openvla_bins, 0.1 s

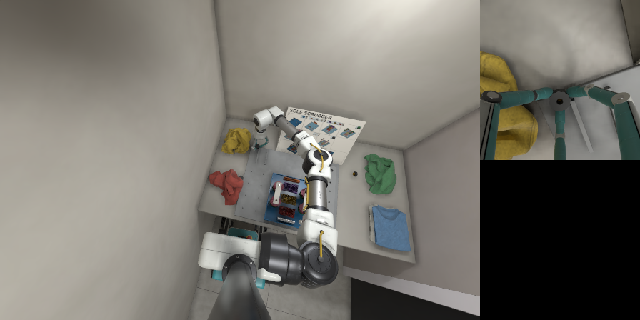R 113 -91 1241, 0 40 92, 43 83 -36, 24, tips 0 -18 198, 15 9 199, -17 10 199. Base. Camera 1905, 0 -40 -92

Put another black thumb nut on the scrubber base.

128 125 120 128 127 127 13 128 128 128 128 128 128 128 128 128 128 128 128
